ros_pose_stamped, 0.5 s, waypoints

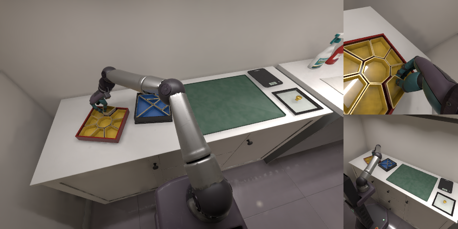R 609 403 61, 0 -1 -100, -3 100 -1, 0, tips 15 40 124, 24 52 125, 6 53 125, -10 43 56, -22 42 51. Base. Camera 18 137 651, 62 -15 -77, -23 -97 0
pose: {position: {x: 0.6091, y: 0.4034, z: 0.0606}, orientation: {x: 0.017, y: -1.000, z: 0.007, w: 0.001}}
gripper: {position: 0.0000}
thumb: {thumb_x: 0.0152, thumb_y: 0.0399, thumb_z: 0.1236}
index: {index_x: 0.0238, index_y: 0.0521, index_z: 0.1252}
middle: {middle_x: 0.0062, middle_y: 0.0529, middle_z: 0.1245}
ring: {ring_x: -0.0098, ring_y: 0.0432, ring_z: 0.0558}
little: {little_x: -0.0220, little_y: 0.0417, little_z: 0.0511}
base: {forward: 0.0000, left: 0.0000, turn_left: 0.000}

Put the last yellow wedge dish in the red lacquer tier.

pose: {position: {x: 0.6088, y: 0.4035, z: 0.0520}, orientation: {x: 0.018, y: -1.000, z: 0.006, w: 0.001}}
thumb: {thumb_x: 0.0177, thumb_y: 0.0557, thumb_z: 0.1172}
index: {index_x: 0.0219, index_y: 0.0436, index_z: 0.1219}
middle: {middle_x: 0.0058, middle_y: 0.0456, middle_z: 0.1211}
ring: {ring_x: -0.0099, ring_y: 0.0434, ring_z: 0.0556}
little: {little_x: -0.0217, little_y: 0.0417, little_z: 0.0510}
base: {forward: 0.0000, left: 0.0001, turn_left: 0.000}
